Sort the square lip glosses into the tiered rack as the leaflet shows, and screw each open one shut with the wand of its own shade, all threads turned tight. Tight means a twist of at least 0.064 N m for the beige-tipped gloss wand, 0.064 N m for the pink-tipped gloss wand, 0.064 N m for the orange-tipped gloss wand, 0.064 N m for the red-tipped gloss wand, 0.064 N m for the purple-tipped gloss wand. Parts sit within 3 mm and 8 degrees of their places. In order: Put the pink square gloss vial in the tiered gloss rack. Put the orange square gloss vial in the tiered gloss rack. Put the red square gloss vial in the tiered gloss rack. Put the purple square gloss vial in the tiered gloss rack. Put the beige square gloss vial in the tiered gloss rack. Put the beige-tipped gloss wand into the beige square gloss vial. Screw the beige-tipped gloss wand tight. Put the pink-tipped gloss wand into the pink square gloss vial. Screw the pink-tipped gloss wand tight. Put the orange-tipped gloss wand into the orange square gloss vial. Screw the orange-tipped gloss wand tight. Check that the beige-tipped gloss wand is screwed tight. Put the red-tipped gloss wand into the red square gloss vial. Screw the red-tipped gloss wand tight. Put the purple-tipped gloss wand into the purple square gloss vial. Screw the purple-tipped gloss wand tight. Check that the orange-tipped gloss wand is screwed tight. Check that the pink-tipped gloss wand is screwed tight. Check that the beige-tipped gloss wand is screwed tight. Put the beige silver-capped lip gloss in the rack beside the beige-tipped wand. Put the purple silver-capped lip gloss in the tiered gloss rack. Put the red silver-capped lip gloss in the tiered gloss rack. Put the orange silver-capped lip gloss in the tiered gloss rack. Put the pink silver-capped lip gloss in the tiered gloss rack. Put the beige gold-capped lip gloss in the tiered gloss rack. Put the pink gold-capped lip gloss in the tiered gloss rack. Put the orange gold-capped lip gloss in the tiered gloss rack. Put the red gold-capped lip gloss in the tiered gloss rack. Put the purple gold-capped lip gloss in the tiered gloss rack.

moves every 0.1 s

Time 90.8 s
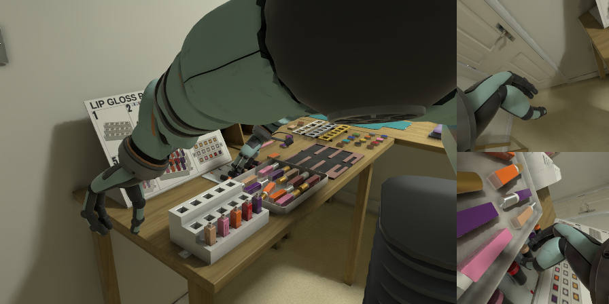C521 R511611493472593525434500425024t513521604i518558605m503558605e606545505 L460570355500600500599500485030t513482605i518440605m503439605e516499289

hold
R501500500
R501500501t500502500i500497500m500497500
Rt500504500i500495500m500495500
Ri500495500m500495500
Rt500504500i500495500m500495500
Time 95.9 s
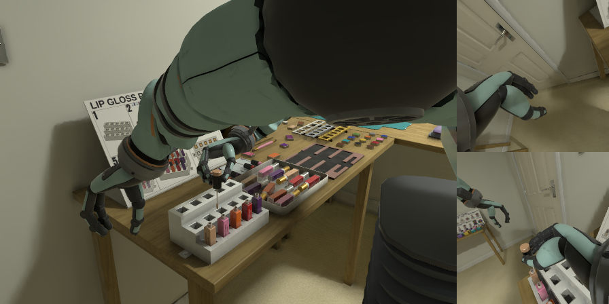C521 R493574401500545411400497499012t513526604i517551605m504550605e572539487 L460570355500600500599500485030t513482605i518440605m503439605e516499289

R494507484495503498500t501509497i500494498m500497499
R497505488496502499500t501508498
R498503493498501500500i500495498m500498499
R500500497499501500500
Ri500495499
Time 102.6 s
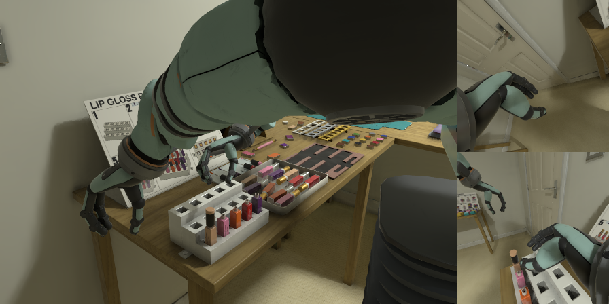C521 R495577411501565424401490490025t513521604i518558605m504559605e574534490 L460570355500600500599500485030t513482605i518440605m503439605e516499289

R515489524514492506500
R517496532513493506500i500501500
R517499537513493506500
R517502540513493505500e521497516
R516503541513493505500
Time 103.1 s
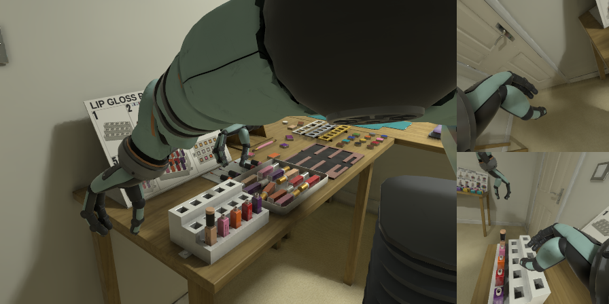C521 R504577431501583444405484474026t513520604i518559605m504559605e585529500 L460570355500600500599500485030t513482605i518440605m503439605e516499289

R516503541513493505500 L502498500
R516503541514493505500 L504499503
R517504540514493505500 L507499507
R516504541513493506500 L511500514
R515504542513493506500 L516501520
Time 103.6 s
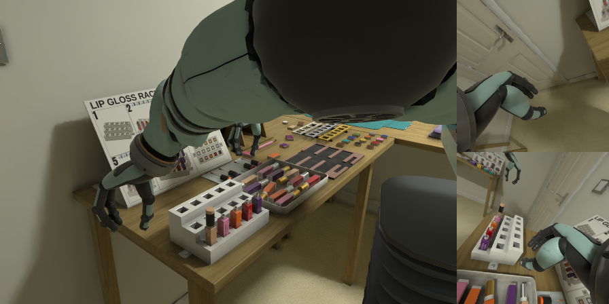C521 R512580455497594467411482457026t513520604i518559605m504559605e599528507 L463571359500600500599500485030t513482605i518440605m503439605e515499291

R516504542513493505500 L519502523e491499516
R516504541513493505500 L519502524
R516505542513493505500e519495505 L519502525
R516504542513494505500 L520501525
R516504541514494506500 L520502524
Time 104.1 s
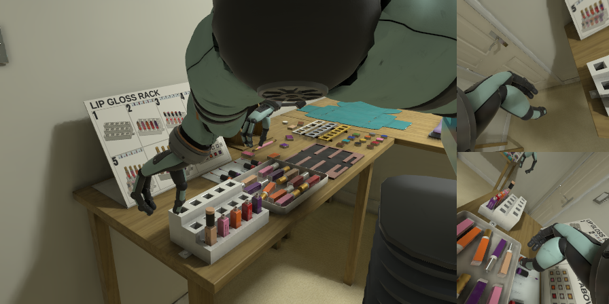C521 R520584480490599491419486442026t513520604i518559605m504559605e611526511 L474573373500600500599500485030t513482605i518440605m503439605e510499300

R517505541514493506500 L520503524
R517505541513493505500 L519502525
R515506539513494505500 L518503524
R511510534512495505500 L518504522
R506515525511495504500 L517504521
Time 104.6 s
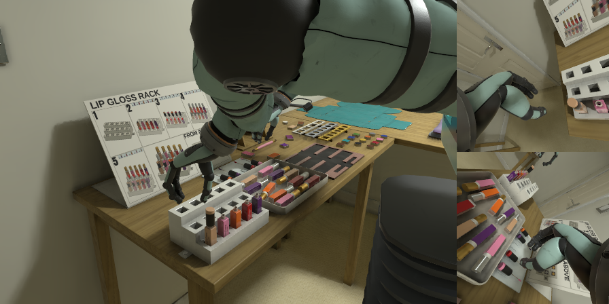C521 R527589502479597513428494431026t513520604i518559605m504559605e621527512 L484575387500600500599500485030t513482605i518440605m503439605e505500313

R500521515509496503500 L514506518
R495525508507497503500t500501500 L512509515
R494526505507497503500m500499500e490516497 L511510513
R494524504507497503500 L510509511501500500500e497505516
R495517502505498502500 L507506507
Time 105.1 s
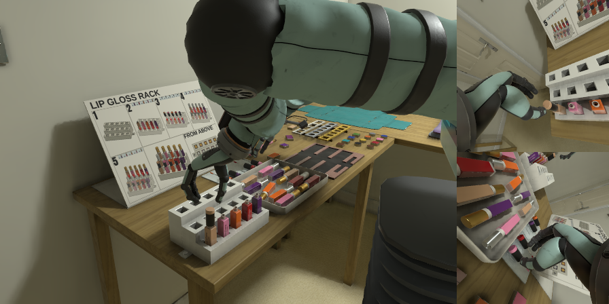C521 R524603507473593523433499426025t513521604i518559605m504558605e619535511 L490581395500600500599500485030t513482605i518440605m503439605e503504324

R498509501503499501500 L505502504
R500503500 L503500501
hold
hold
hold
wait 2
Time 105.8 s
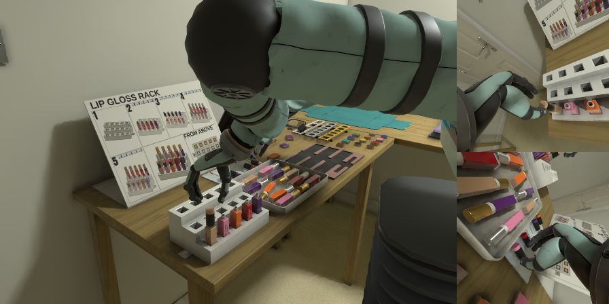C521 R524605508472593525434500425025t513521604i518559605m504558605e618537510 L490581396500600500599500485030t513482605i518440605m503439605e503504326

R500498498 L500499498
R499498497 L500499497
hold
hold
hold
L500500499
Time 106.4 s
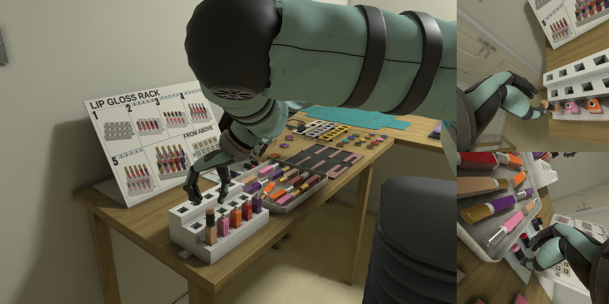C521 R523605507472593525434500425025t513521604i518559605m504558605e617537510 L490581396500600500599500485030t513482605i518440605m503439605e503504325

L500503499t500499500i500501500m500501500
L501507499
L501510499
L501511498t500499500i500501500m500501500
L501511498500500499500
